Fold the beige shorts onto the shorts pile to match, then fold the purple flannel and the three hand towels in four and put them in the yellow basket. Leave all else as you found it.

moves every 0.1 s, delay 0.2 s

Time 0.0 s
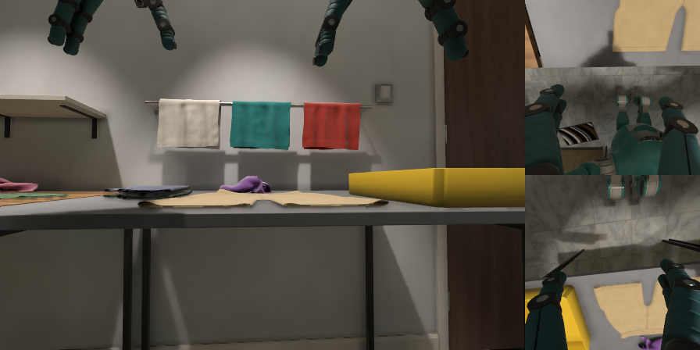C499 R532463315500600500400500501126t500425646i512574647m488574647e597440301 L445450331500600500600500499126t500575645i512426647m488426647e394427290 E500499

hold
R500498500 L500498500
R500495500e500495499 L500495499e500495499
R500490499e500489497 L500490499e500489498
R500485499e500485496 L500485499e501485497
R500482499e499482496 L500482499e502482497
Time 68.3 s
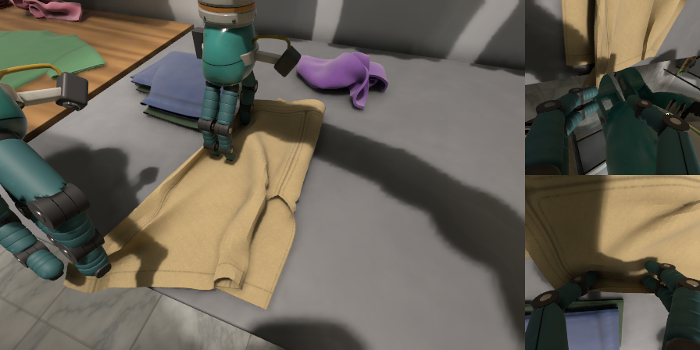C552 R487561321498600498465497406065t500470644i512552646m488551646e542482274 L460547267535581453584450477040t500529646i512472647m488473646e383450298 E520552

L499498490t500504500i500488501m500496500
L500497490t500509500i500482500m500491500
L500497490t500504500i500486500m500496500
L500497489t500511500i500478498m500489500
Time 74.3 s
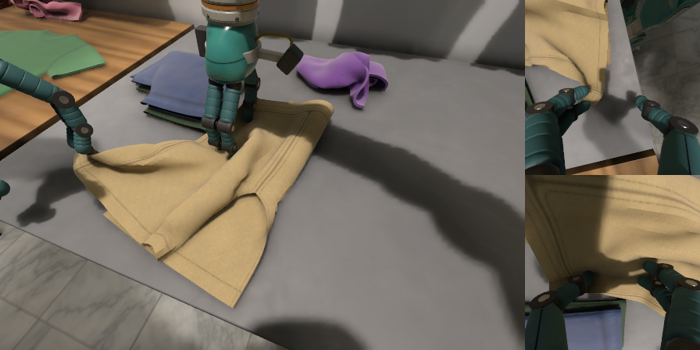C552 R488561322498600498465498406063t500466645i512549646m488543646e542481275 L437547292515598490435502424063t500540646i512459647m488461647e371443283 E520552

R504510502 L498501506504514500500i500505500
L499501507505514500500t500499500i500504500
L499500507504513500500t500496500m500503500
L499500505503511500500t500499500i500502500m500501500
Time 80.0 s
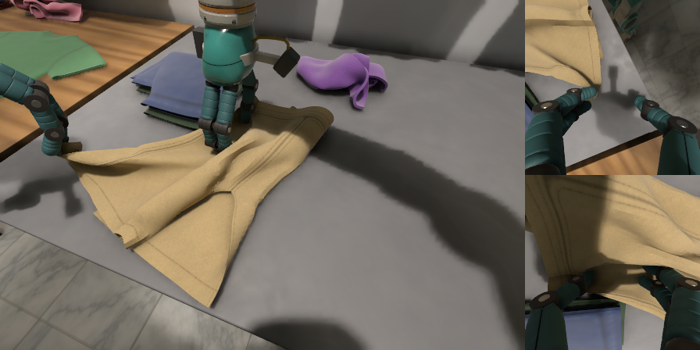C552 R487561322497600498464497407063t500466645i512549646m488544646e541482274 L431547294511599494420505440055t500539646i512472645m488462647e368443278 E520552

L506511502502501507500i500513496
L505512502502501507500i500508497
L504512502501501506500i500504499
L503512501501501505500i500501500
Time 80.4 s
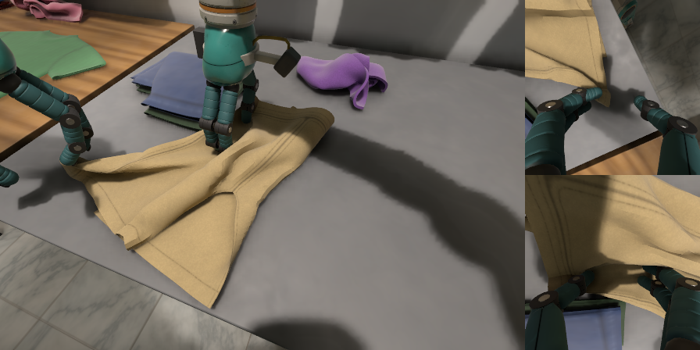C552 R487561322497600498464498407063t500466645i512549646m488543646e541482274 L434551296501600497419499442051t500539646i512479643m488462647e376445289 E520552

L503512501i500498501
L502511501i500495501
L501508501i500494501
L500506501i500493501
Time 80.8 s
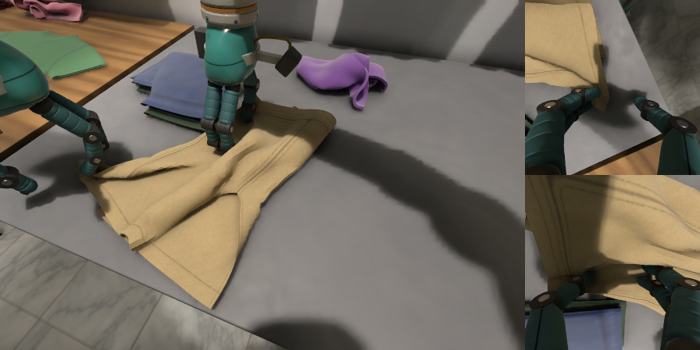C552 R488561322498600498464498407062t500466645i512548646m488542646e541482274 L435556296495600498418495443053t500539646i512476644m488462647e382448296 E520552

Li500493501
Li500492501
Li500493501
Li500494501
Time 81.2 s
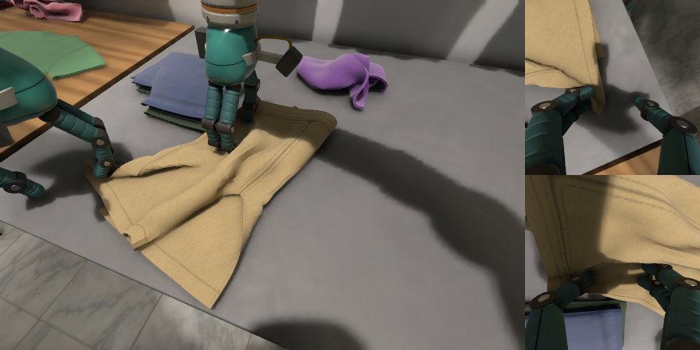C552 R488561322498600498465498407062t500465645i512547646m488542646e541482274 L435558296495600498418495443057t500539646i512467646m488462647e383450297 E520552

hold
Li500497500
L501501501i500498500
L501501502
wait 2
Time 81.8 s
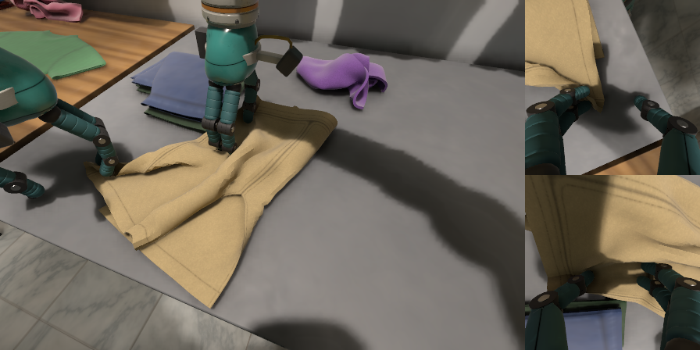C552 R488561322498600498465498406062t500465645i512547646m488542646e542482274 L435558296495600498418495443060t500539646i512461647m488462647e383450297 E520552

Li500500501
hold
Li500501500
L501501501
L501502501
L500502501
hold
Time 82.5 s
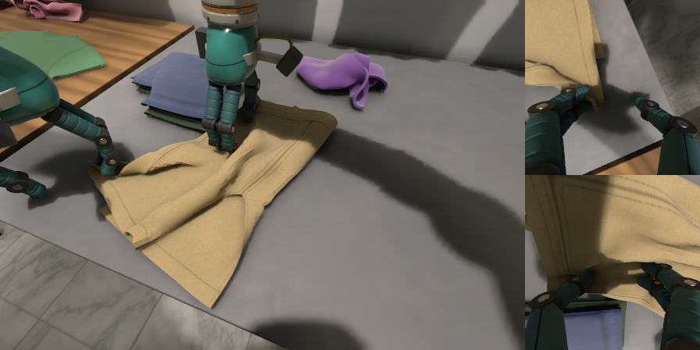C552 R488561322498600498465498406062t500465645i512547646m488542646e542482274 L436559297495600498418495443060t500539646i512462647m488462647e383450298 E520552

L500502501
hold
L500502501
hold
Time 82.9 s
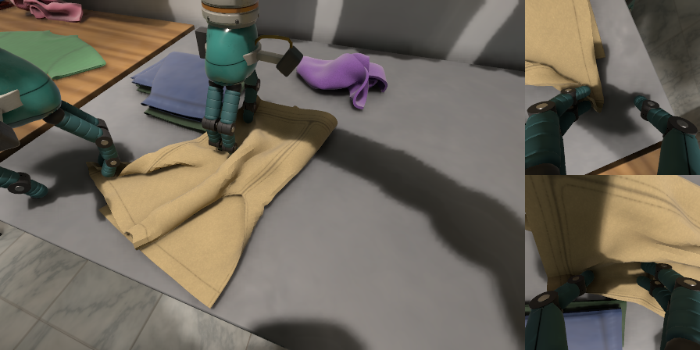C552 R488561322498600498465498406062t500465645i512547646m488542646e542482274 L435559297495600498418495443060t500539646i512462647m488462647e383450298 E520552

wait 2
L498501500
L496502499
L494502499
L493501499i500501500
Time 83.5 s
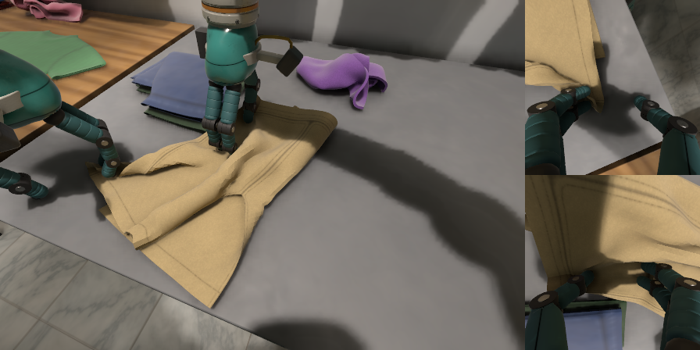C552 R488561322498600498465498406062t500465645i512547646m488542646e541482274 L435559297495600498418495443060t500539646i512462647m488462647e383450298 E520552

L493501498
L493501498
L493502499i500503500
L493502499i500505500
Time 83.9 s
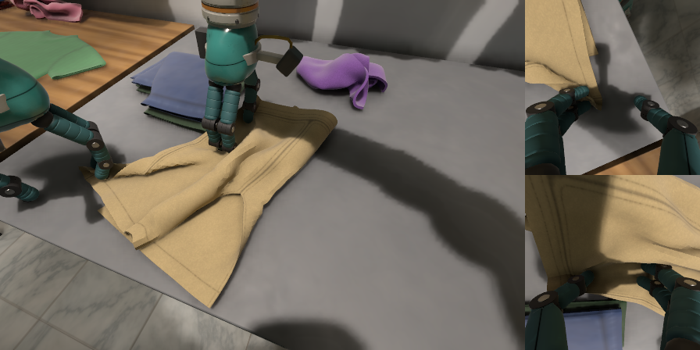C552 R488561322498600498465498406062t500465645i512547646m488542646e541482274 L432560296495600498418495443061t500539646i512460647m488462647e381450295 E520552

L493501499i500506499
L492501499i500507499m500501500
L492502499i500509499
L492502498i500511499
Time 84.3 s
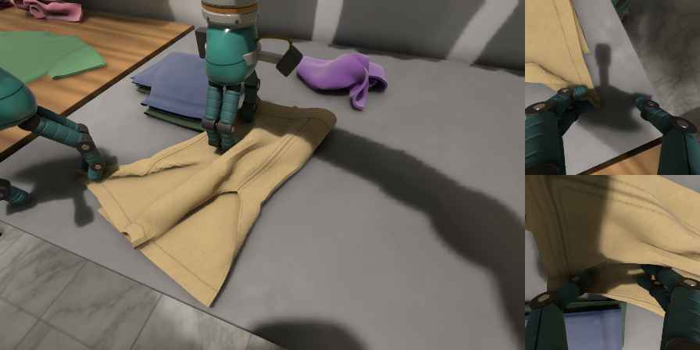C552 R488561322498600498465498407062t500465645i512547646m488542646e541482274 L430560295496600498418495443062t500539646i512457647m488461647e378450293 E520552

L491501498i500513499
L491502498i500514499
L491502498i500516499
L490502498i500519499
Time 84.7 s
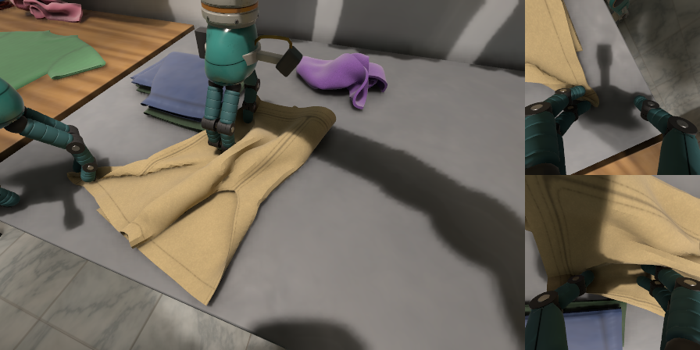C552 R488561322498600498465498407062t500465645i512547646m488542646e541482274 L428560294496600498418496443063t500539646i512455646m488462647e376449291 E520552

L489502498i500521499
L488502497i500524498
L488502497i500526497
L488503497i500529496
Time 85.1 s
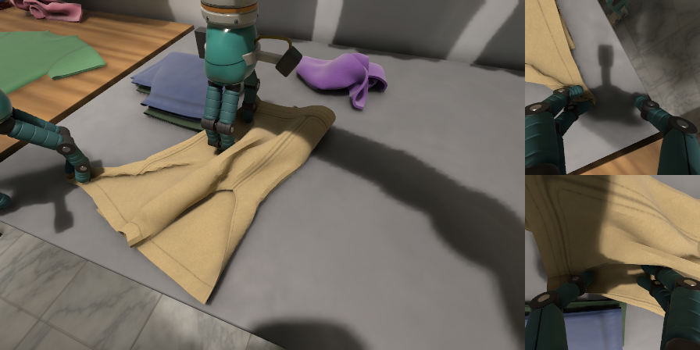C552 R488561322498600498464498407062t500465645i512547646m488542646e541482274 L425560293497600499417497444065t500539646i512451647m488462647e374449288 E520552

L487503497i500532496
L486502497i500535495
L487502497i500537494
Li500540493
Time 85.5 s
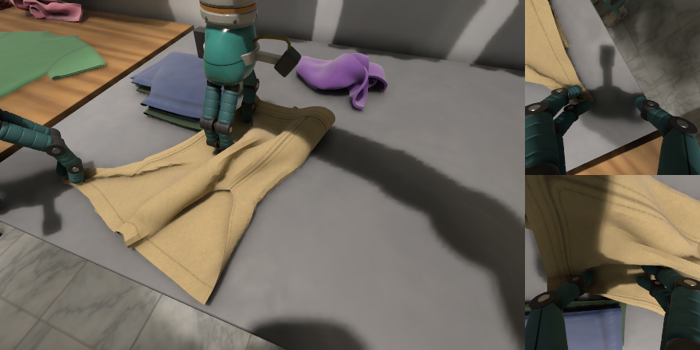C552 R487561322497600498464497407063t500465645i512547646m488542646e541482274 L423560292497600499417497444066t500539646i512449647m488462647e372448286 E520552

Li500542492
Li500544491
Li500546490
Li500547489
L493503498499497502500i500548488
L495502498499496501500i500548488
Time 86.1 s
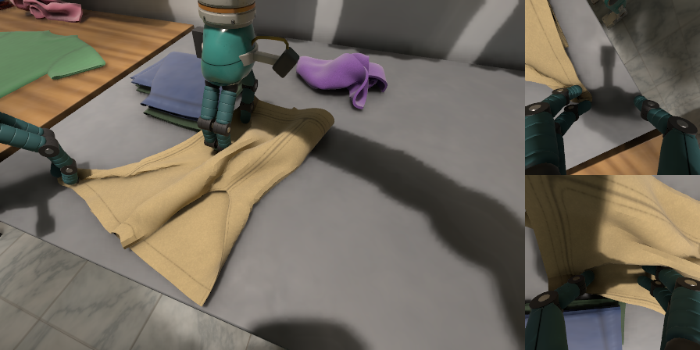C552 R487561322497600498464497407063t500466645i512548646m488543646e541482274 L422559292498600499417498444065t500539646i512451647m488462647e371448284 E520552

L499501498500494500500i500548487m500499500
L503500499500491499500i500547487
L506499499500489497500
L509498499500487495500
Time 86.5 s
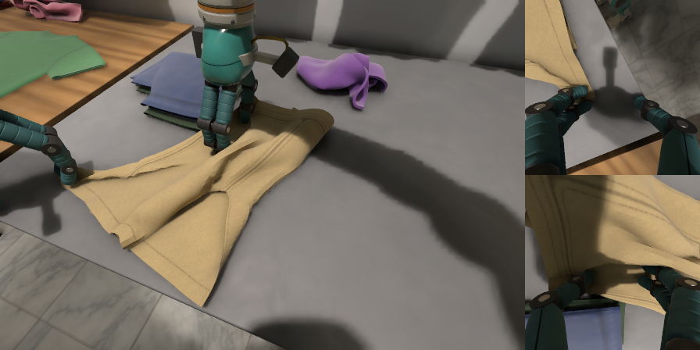C552 R487561322497600498463497407063t500466645i512548646m488543646e541482274 L424559292501600500420501440060t500539646i512460647m488463646e371448284 E520552

L511498499501487495500i500534488
L510498499501489495500i500528489
L508499500501491496500i500522491
L506499500500493497500i500515493
